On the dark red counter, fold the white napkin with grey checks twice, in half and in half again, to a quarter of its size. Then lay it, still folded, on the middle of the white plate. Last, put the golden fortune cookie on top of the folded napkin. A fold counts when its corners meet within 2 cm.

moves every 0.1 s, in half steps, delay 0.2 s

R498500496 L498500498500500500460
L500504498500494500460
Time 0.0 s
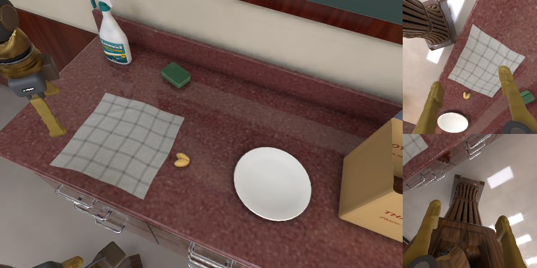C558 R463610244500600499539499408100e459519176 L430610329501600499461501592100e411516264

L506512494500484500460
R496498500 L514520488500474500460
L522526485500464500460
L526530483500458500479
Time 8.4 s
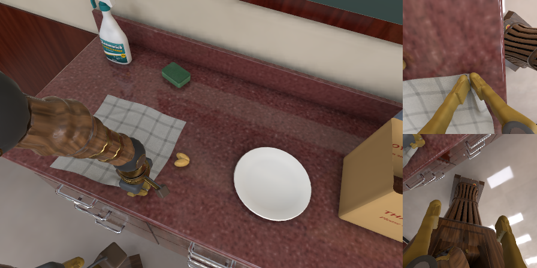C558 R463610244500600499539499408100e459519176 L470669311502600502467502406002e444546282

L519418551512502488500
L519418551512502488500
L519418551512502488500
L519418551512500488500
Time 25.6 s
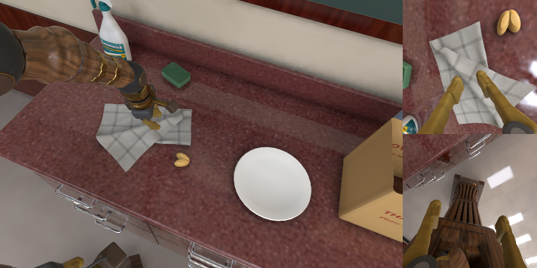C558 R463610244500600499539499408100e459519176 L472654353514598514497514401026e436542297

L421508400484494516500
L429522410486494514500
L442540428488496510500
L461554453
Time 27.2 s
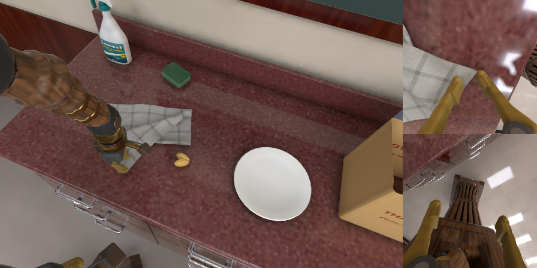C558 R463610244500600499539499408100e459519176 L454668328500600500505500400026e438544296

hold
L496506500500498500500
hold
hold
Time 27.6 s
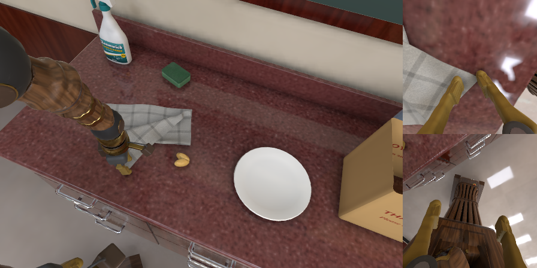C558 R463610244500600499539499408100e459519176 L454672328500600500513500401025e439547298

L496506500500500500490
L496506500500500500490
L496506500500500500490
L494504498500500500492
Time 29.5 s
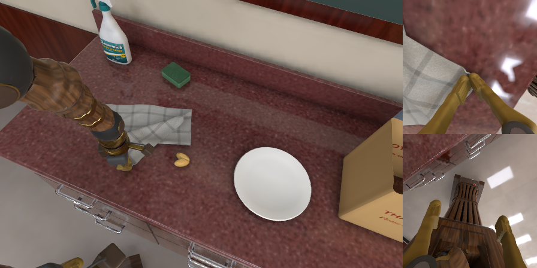C558 R463610244500600499539499408100e459519176 L454672328500600500514500401002e439547298

L494474506
hold
hold
L496498500
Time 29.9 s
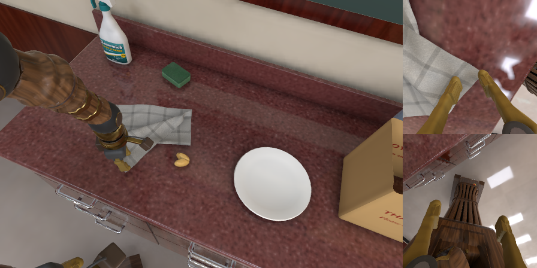C558 R463610244500600499539499408100e459519176 L454667330500600500514500401032e438543295

hold
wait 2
L494500500
hold
hold
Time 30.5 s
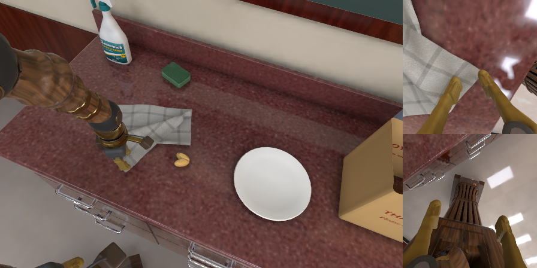C558 R463610244500600499539499408100e459519176 L454666330500600500514500401032e438543295

hold
L496514498500506500500
L498528496500510500500
L498536496498512500500
L500530496500510500500
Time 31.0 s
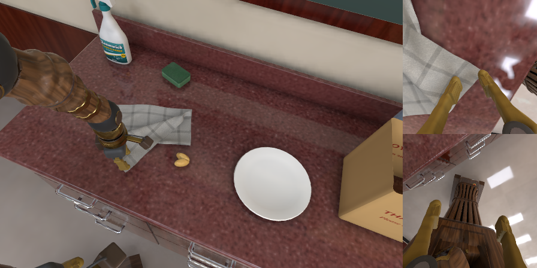C558 R463610244500600499539499408100e459519176 L454667330500600500513500401032e438544295

L498518498500506500500
L498508498
hold
hold
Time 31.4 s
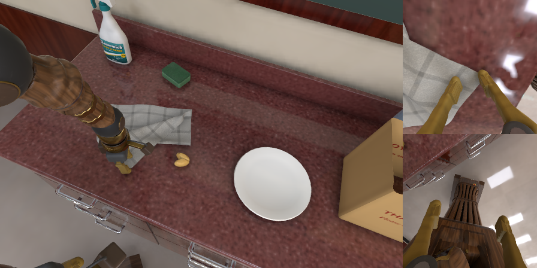C558 R463610244500600499539499408100e459519176 L454672330500600500506500400032e439547298

hold
L496506498500500500490
L496506498500500500490
L496506498500500500490
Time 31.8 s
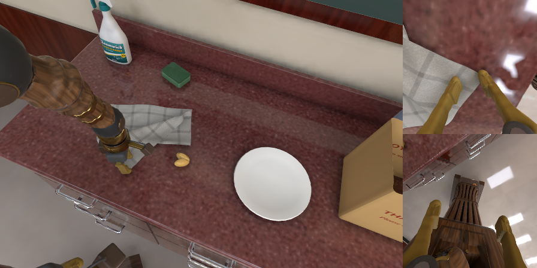C558 R463610244500600499539499408100e459519176 L454672330500600500506500400030e439547298

L496504500500500500490
L496504500500500500490
L496502500500500500494
L496504500500500498495
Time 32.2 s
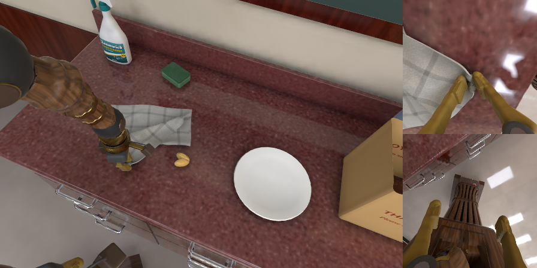C558 R463610244500600499539499408100e459519176 L454672329500600500506500400011e439547298

hold
L494504500
hold
hold
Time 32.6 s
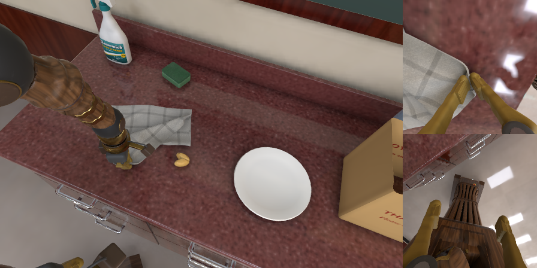C558 R463610244500600499539499408100e459519176 L454672330500600500505500400002e439547299

hold
L496506500
hold
hold
L496504500
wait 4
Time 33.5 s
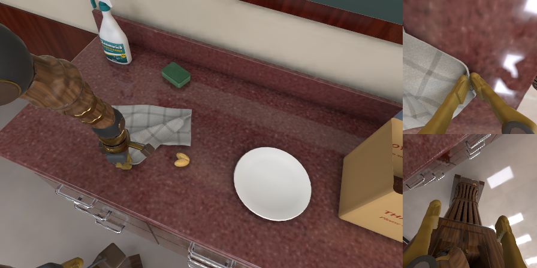C558 R463610244500600499539499408100e459519176 L454672330500600500505500400002e439547299

L496506500
hold
hold
L496504500
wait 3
L496506500
hold
hold
L496504500
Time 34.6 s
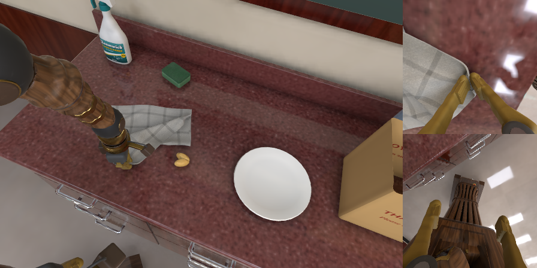C558 R463610244500600499539499408100e459519176 L454672330500600500505500400002e439547299

hold
hold
hold
L496506500
hold
hold
L496504500
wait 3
L496506500
hold
hold
L496504500
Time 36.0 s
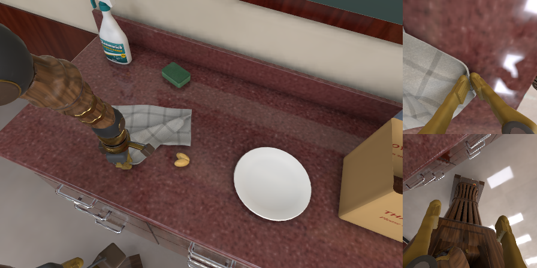C558 R463610244500600499539499408100e459519176 L454672330500600500505500400002e439547299

hold
hold
hold
L496506500
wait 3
L488480512500494500500
L481460531500486500500
L475434549500480500500
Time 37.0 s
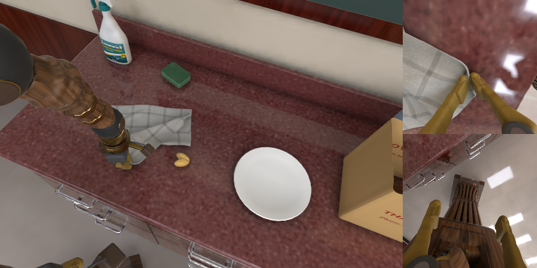C558 R463610244500600499539499408100e459519176 L454672330500600500506500400002e439547299

L470418555500478500500
L470410559500476500500
L468408561500476500500
L468408561500476500500
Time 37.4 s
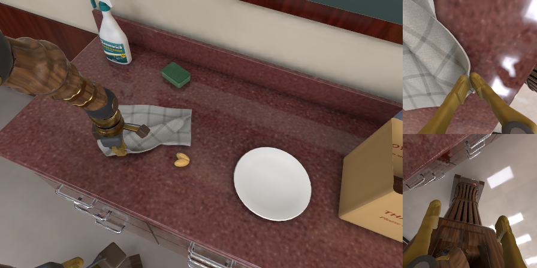C558 R463610244500600499539499408100e459519176 L451662337500600500516500401002e436543297

L468412561500476502500
L466430567500472502500
L464456573502468502500
L462504575500466500500
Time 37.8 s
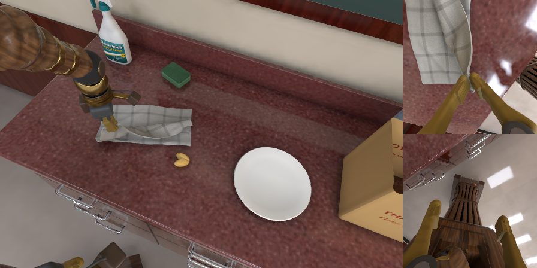C558 R463610244500600499539499408100e459519176 L446646348500600499531499405002e431536295

L464544571500468500500
L466570563500470500500
L472570555502474500500
L479548535502482500500
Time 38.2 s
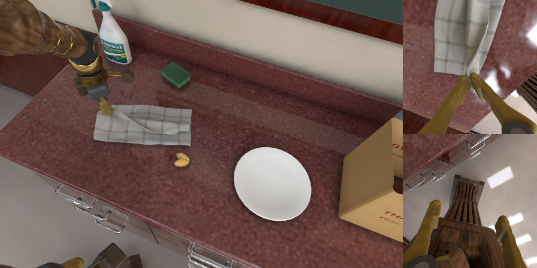C558 R463610244500600499539499408100e459519176 L440647361500600499548499412002e430539302

hold
hold
L496498498
hold
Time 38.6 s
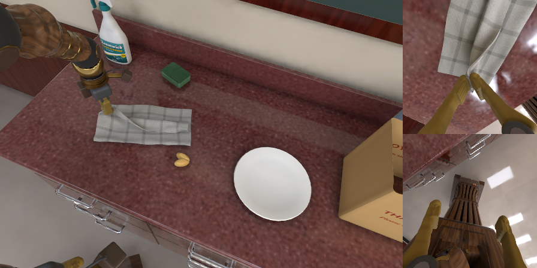C558 R463610244500600499539499408100e459519176 L437655366500600499557500418002e431547311

hold
hold
hold
hold
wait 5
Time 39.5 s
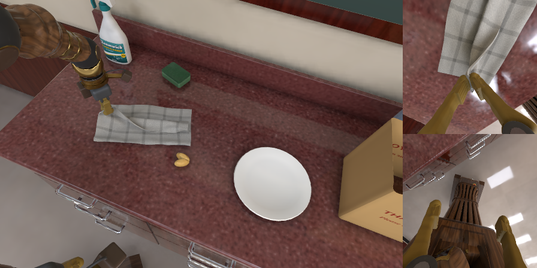C558 R463610244500600499539499408100e459519176 L437655366500600500557500418002e431547310

hold
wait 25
L496502502
L492516516
L487534530
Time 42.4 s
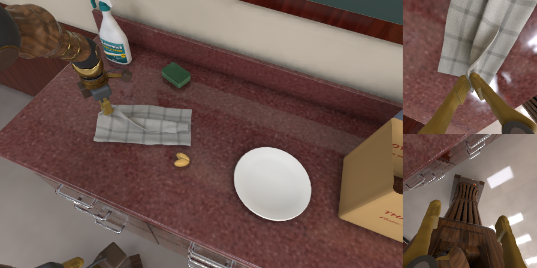C558 R463610244500600499539499408100e459519176 L437655366500600499557500418002e431547310

L483550544
L481556549502500500500
L481554547
L481546541
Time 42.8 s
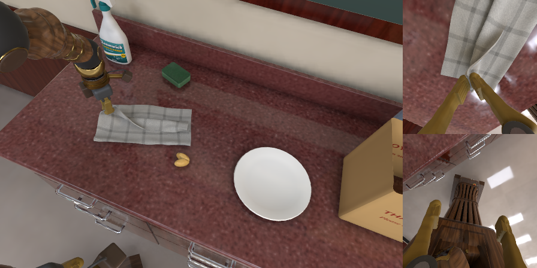C558 R463610244500600499539499408100e459519176 L436662372499600499557500418002e430554317

L487530528502500498500
hold
L496502502
hold
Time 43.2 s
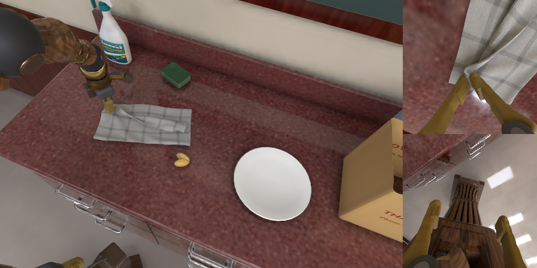C558 R463610244500600499539499408100e459519176 L434669378499600500557500418002e429560322

hold
hold
hold
hold
L498496498
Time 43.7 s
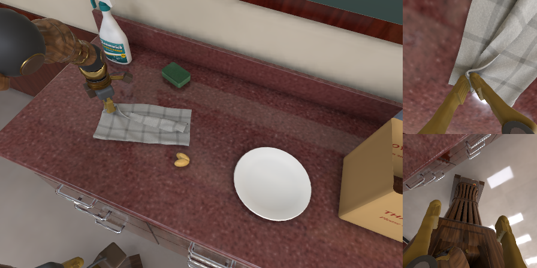C558 R463610244500600499539499408100e459519176 L434669379500600500557500418002e429560323

hold
hold
L496498498
hold
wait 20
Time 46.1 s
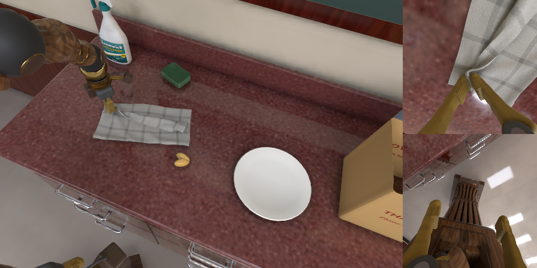C558 R463610244500600499539499408100e459519176 L434669379500600500557500418002e429560323

hold
hold
hold
hold
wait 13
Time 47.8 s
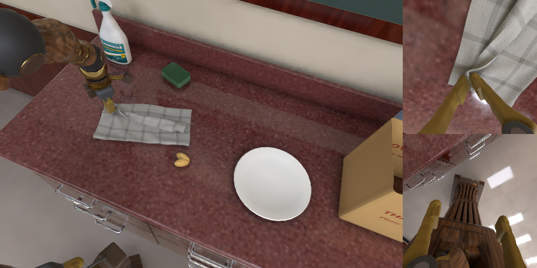C558 R463610244500600499539499408100e459519176 L434669378500600500557500418002e429560323

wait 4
L494502502500500500534
L490508504
L480508515
L471504525
L461500535
